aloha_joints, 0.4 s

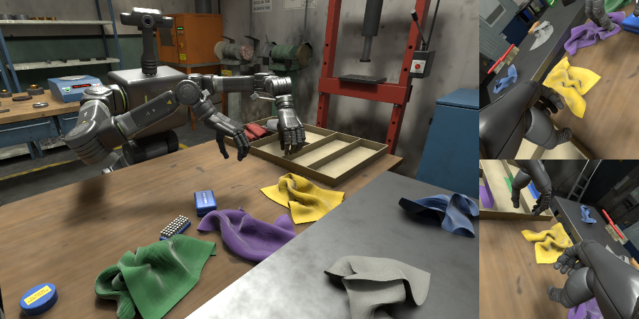R joints 90 30 -62 94 65 -75 24, 602 -55 932, 7 5 -100, 82 57 9, 30, tips 15 24 124, 21 70 125, 4 69 125, -13 70 122, -28 73 110. L joints 103 40 -85 83 85 -57 10, 647 151 898, 5 -3 -100, -82 57 -5, 35, tips 15 -22 125, 21 -72 125, 4 -72 126, -13 -72 122, -28 -74 109. Torso joints 171. Base. Camera 1160 -597 1272, -64 65 -42, 72 70 -2
[1.800, 0.698, -1.491, 1.449, 1.475, -0.992, 0.174, 0.36, 0.015, -0.022, 0.125, 0.021, -0.072, 0.125, 0.004, -0.072, 0.126, -0.013, -0.072, 0.122, -0.028, -0.074, 0.109, 1.578, 0.517, -1.075, 1.634, 1.132, -1.308, 0.420, 0.32, 0.015, 0.024, 0.124, 0.021, 0.070, 0.125, 0.004, 0.069, 0.125, -0.013, 0.070, 0.122, -0.028, 0.073, 0.110, 0.171, 0.000, 0.000, 0.000]

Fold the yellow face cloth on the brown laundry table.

[1.753, 0.564, -1.486, 1.283, 1.493, -0.967, 0.073, 0.39, 0.015, -0.021, 0.125, 0.021, -0.072, 0.125, 0.004, -0.073, 0.126, -0.013, -0.073, 0.122, -0.028, -0.075, 0.109, 1.578, 0.517, -1.074, 1.635, 1.133, -1.308, 0.420, 0.32, 0.015, 0.025, 0.124, 0.021, 0.070, 0.125, 0.004, 0.069, 0.125, -0.013, 0.070, 0.122, -0.028, 0.073, 0.110, 0.171, 0.000, 0.000, 0.000]
